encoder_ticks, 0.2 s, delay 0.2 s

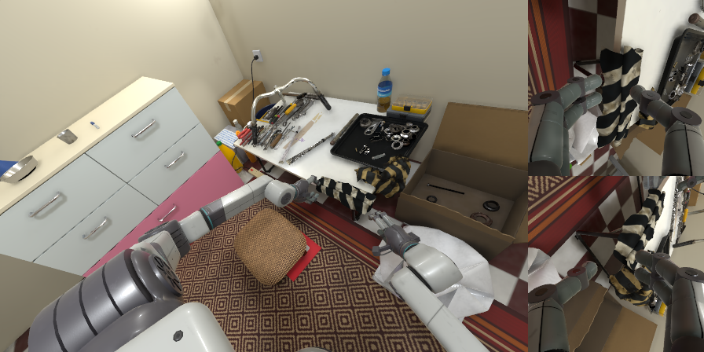R joints 55 4 -75 70 18 -21 12, 643 210 402, 40 71 -58, 28 50 82, 44, tips 0 -31 145, 12 30 147, -12 30 147. L joints 18 53 -11 84 -128 25 6, 656 478 404, 68 -1 -73, 73 6 68, 33, tips 0 25 145, 12 -25 146, -12 -24 146. Torso joints 29. Camera 312 70 1136, 27 65 -71, 67 -66 -35
2676,2090,1196,2841,2249,1808,2190,44,0,-31,145,12,30,147,-12,30,147,2251,2655,1928,3004,588,2331,2118,33,0,25,145,12,-25,146,-12,-24,146,29

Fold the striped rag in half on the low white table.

2676,2090,1196,2840,2248,1808,2190,45,0,-31,145,12,30,146,-12,30,146,2228,2704,1833,2945,684,2070,2047,33,0,26,145,12,-25,147,-12,-25,147,29
